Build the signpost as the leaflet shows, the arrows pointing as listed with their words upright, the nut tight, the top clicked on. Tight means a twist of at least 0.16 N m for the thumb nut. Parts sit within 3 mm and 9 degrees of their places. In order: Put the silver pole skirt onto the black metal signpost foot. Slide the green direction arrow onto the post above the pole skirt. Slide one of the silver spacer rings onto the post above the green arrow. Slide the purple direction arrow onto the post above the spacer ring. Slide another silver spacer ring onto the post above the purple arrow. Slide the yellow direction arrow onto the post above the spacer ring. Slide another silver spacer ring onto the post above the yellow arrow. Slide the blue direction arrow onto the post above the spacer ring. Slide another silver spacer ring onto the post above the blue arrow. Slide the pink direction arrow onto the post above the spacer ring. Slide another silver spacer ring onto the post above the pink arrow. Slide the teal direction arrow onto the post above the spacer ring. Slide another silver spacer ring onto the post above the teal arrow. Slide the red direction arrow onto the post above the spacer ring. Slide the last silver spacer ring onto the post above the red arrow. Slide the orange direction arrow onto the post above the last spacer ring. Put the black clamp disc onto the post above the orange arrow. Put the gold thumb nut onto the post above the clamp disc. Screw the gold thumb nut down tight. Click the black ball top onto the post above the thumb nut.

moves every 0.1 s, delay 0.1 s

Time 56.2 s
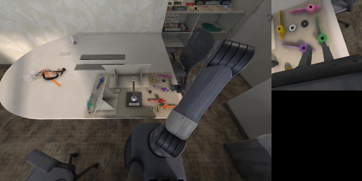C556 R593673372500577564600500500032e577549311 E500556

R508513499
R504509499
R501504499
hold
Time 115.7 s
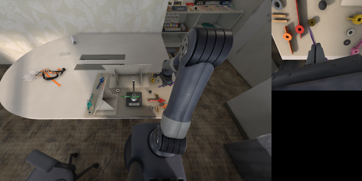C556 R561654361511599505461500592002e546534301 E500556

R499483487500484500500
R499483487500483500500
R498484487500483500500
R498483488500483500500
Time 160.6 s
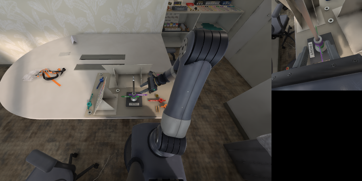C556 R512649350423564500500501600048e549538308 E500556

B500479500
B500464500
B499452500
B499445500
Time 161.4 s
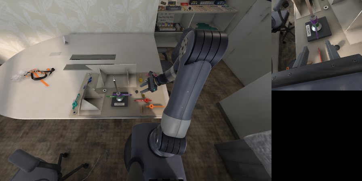C556 R514650355423564499499501600048e551539314 E500556

B500475500
B500489500
hold
hold
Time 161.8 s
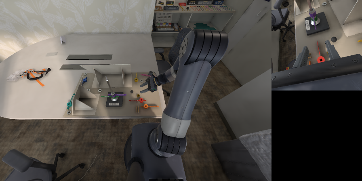C556 R507647351423564499499501600048e544536310 E500556

hold
hold
hold
hold
R500500500501498499500
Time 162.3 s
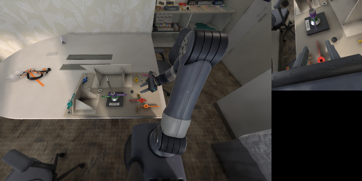C556 R513651352423564498498501600048e550540311 E500556

R500501500501496497500
R501502500501493495500
R501502500502490494500
R501503501503488493500
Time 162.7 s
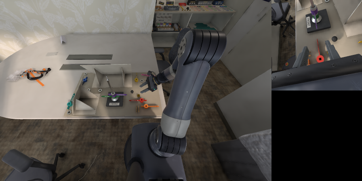C556 R513651352428569492488499599048e549540312 E500556

R501503501504487492500
R501503501504486492500
R501503501503485492500
R501504501503485493500
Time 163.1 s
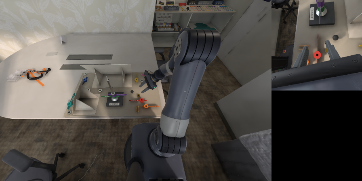C556 R513653353440578482467496594048e545540312 E500556

R502504502503485493500
R502503502504485493500
R502503502504485493500
R502503501503485493500
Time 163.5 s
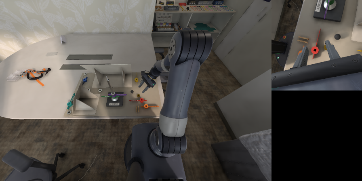C556 R514655354453585474446496584048e542541314 E500556

R502503502503485493500
R502503502504485494500
R502503502504485494500
R502503502503485494500
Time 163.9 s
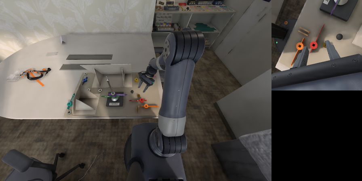C556 R515656355468590470428498570048e538542315 E500556

R501502502503484494500
R502502502503484494500
R502502503503484495500
R502503503503484495500
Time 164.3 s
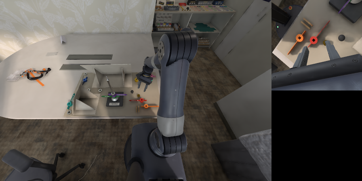C556 R515658356483593468414502551048e534543316 E500556

R502502502503484495500
R502502502503484495500
R502502503502484495500
R502502503502484495500
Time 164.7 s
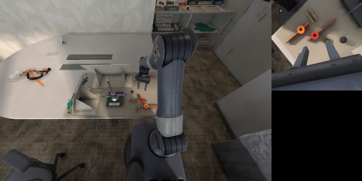C556 R516659358498595470404507528048e530544317 E500556

R502502503502485495503
R502502504502485496500
R502502504502484496495
R502502504502483495500
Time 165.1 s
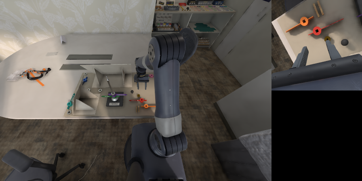C556 R516660360512596474401513505050e526545317 E500556

R501502504502484495495
R501501504502484496500
R502501504502484496500
R502501503502483496500
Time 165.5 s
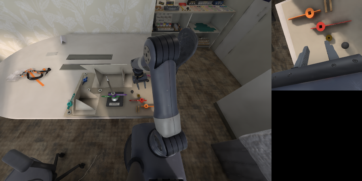C556 R517661362524595481404520481045e523545316 E500556

R501502503501484496500
R501502504501484496500
R501502505501484496497
R501501504501483496507
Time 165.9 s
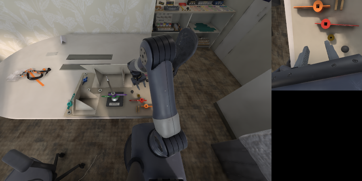C556 R517662364533594489413526459042e520546316 E500556

R501501504501483496500
R501501504501484496500
R501501504501484496497
R501501504500483496500
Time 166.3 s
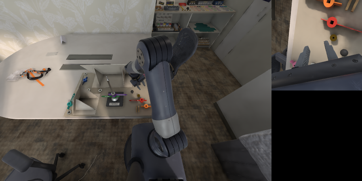C556 R517663366540591500427532439039e517546315 E500556

R501501505500483496500
R501502505500483496500
R501501504500484497500
R501501504500484497500
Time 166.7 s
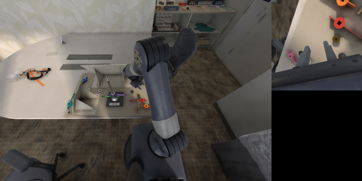C556 R517664368544589510447535423039e516546314 E500556

R500501504500484496497
R500501504500484496507
R500501505500484496500
R500501505500483496500
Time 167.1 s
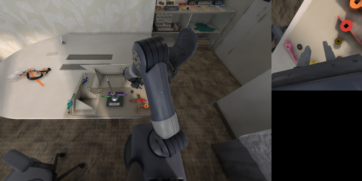C556 R517664370546586521469537412036e514546313 E500556

R499501504500483496500
R499501504500484496500
R500501505499484496497
R500501505499484495500
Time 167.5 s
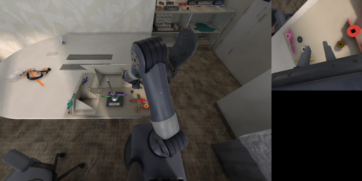C556 R516665373545584531495538407033e513546313 E500556

R500501504499484495500
R499502504499484496500
R499501504499484496500
R499501504499484496500
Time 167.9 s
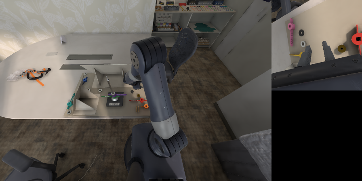C556 R516666375542581541520535409033e513546313 E500556

R498501504500484496497
R499502504499484495507
R499501504499484495500
R500501502500490497500
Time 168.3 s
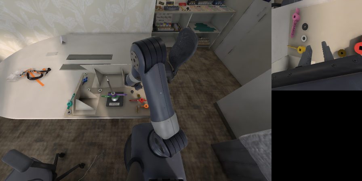C556 R515667377536579549544532416030e513546313 E500556

hold
hold
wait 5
R502499500
hold
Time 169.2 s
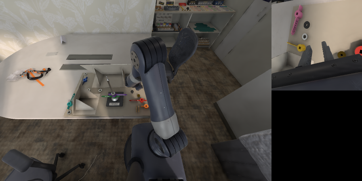C556 R515667377536579550547532417030e513546313 E500556

hold
R501499499
hold
R501499500500499500503
R500500501499493498500
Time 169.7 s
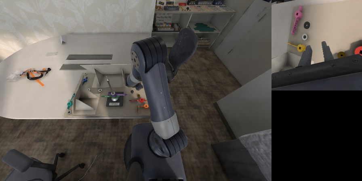C556 R515667377535579550547532418033e513546313 E500556

R499501502499487496495
R499502503499485495500
R499502504499484495496
R499502504499484495500
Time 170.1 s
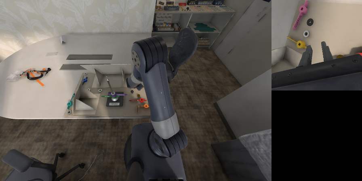C556 R514668379529577556566526429026e514546314 E500556

R499502504498484495500
R498502504498484495500
R498502504499484495500
R498502504499484495500
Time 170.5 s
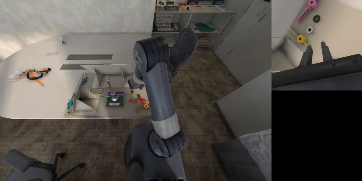C556 R513669381522577560582519447026e516546315 E500556

R498502505499484495500
R498503506499484494500
R497504506499484494500
R496505507499484495500
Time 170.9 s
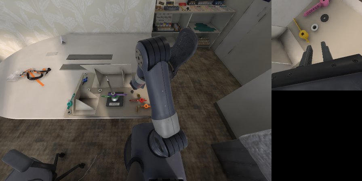C556 R512670383513576563594510468026e517547317 E500556

R496506508499484494500
R495508512499484494500
R493511516499485495500
R492516520500490497500
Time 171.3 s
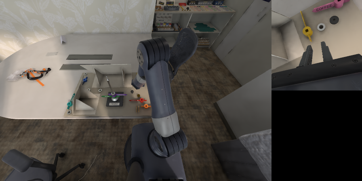C556 R509674389505577564600501491026e518551322 E500556

R491517522500495498500
R491516521
R493512516
R495508511
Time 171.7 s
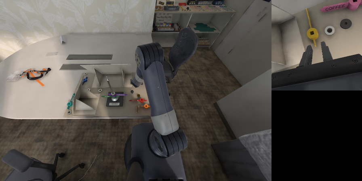C556 R505682397503577564600499495026e516559328 E500556

R497505508
hold
R500499501
hold
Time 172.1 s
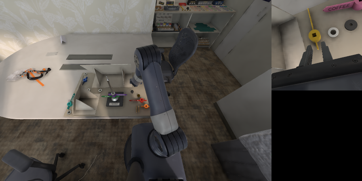C557 R503684396504577564600500494026e514562326 E500556

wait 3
R501500499500500500503
R501503500
R501504501500500501497
R501505501500500501490
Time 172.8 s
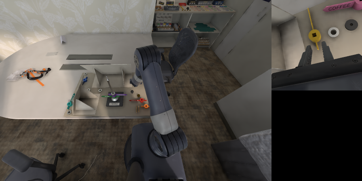C556 R504684400503577564600500495028e515562330 E500556

R500504501
R500504502
R501504502501500500500
R501505502
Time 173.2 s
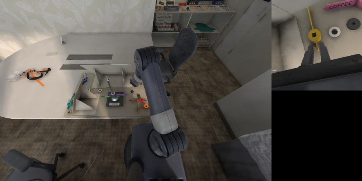C556 R504687401503577564600500495019e515564332 E500556

R501505501
R501504501
R500504502
R500504502
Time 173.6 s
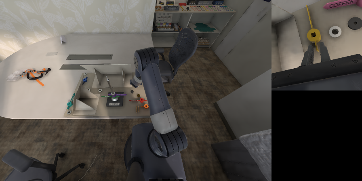C556 R504689402503576564600500495019e514566333 E500556

R500504501
R501502501
hold
hold
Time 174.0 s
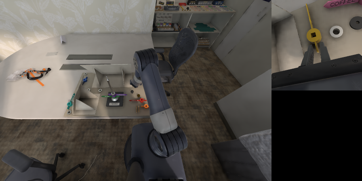C556 R504690403503576564600500495019e514568334 E500556

R500500499500500500481
hold
R501499499
hold
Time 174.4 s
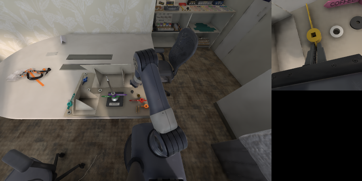C556 R504691403503576564600500495002e514568334 E500556

hold
hold
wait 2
R500492499
R501485498
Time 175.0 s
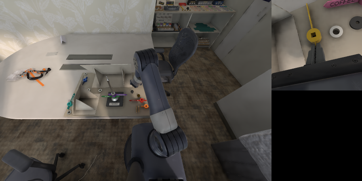C556 R504690403503577564600500495002e514567333 E500556

R501478494
R502473488
R503469479
R505467471
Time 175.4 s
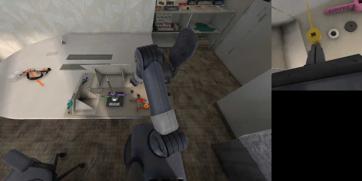C557 R504679394503576564600500494002e515558322 E500556

R505468467
R504468466
R502468468
R501468469
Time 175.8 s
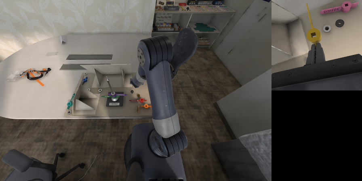C556 R506665384503576565600500496002e519543313 E500556

R500467469
R499465470
R496465471
R493465472
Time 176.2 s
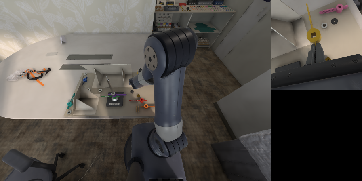C556 R505650371503576565600500495002e524532295 E500556

R492465474
R491465476
R490464476
R489463475
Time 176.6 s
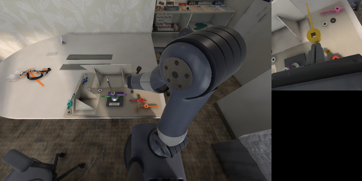C556 R501634360503576565600500495002e532526276 E500556

R489464476
R487464476
R483466476500499500500
R478469478
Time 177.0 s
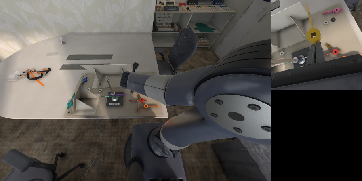C556 R495619349503576565600500496002e541524262 E500556

R472473479500499500500
R466478481500498500500
R462485484500498501500
R458489486500498501500
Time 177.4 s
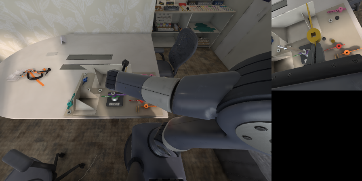C556 R481610340501576565600500498002e542524261 E500556

R457492488500498500500
R457494489500497500500
R461497492
R468498495
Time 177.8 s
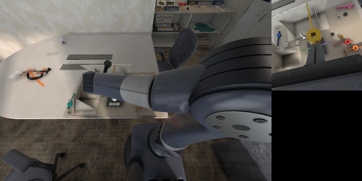C556 R463607335499576565600500501002e533525266 E500556

R473499498
R479499500
R486499500
R491500500
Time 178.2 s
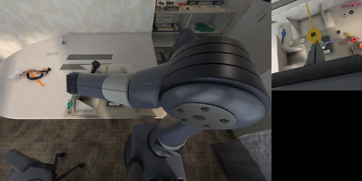C556 R453607335499576564600500502002e525526268 E500556

R496500500
hold
R501499500
hold
hold
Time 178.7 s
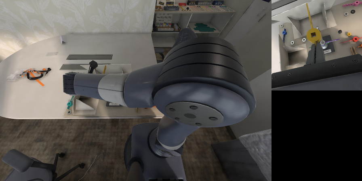C556 R452607335499576565600500502002e524526269 E500556

R503499504
R504499508
R505499512
R506499515
